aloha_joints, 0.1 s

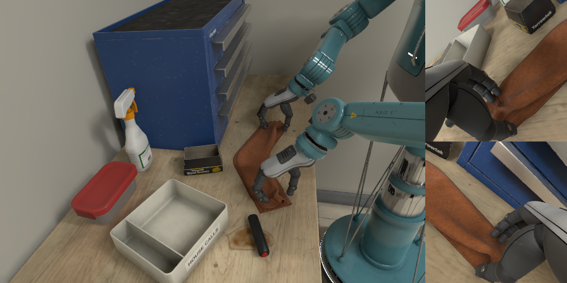R joints 51 -5 -86 68 12 -80 90, 461 71 24, 1 0 -100, 99 -17 1, 47, tips 15 15 124, 21 78 126, 4 77 125. L joints 30 62 -62 105 17 -58 81, 432 366 26, 0 0 -100, -93 -37 0, 48, tips 15 -14 125, 21 -78 125, 4 -76 125. Torso joints 467. Base. Camera 411 842 512, 27 -78 -57, -96 -26 -9
[0.530, 1.086, -1.082, 1.836, 0.298, -1.018, 1.420, 0.50, 0.015, -0.014, 0.125, 0.021, -0.078, 0.125, 0.004, -0.076, 0.125, 0.898, -0.094, -1.497, 1.179, 0.205, -1.396, 1.577, 0.49, 0.015, 0.015, 0.124, 0.021, 0.078, 0.126, 0.004, 0.077, 0.125, 0.467, 0.000, 0.000, 0.000]

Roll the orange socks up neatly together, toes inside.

[0.523, 1.091, -1.082, 1.851, 0.291, -1.024, 1.429, 0.53, 0.015, -0.013, 0.124, 0.021, -0.079, 0.126, 0.004, -0.079, 0.125, 0.893, -0.090, -1.498, 1.199, 0.201, -1.411, 1.582, 0.53, 0.015, 0.013, 0.124, 0.021, 0.079, 0.126, 0.004, 0.080, 0.126, 0.467, 0.000, 0.000, 0.000]
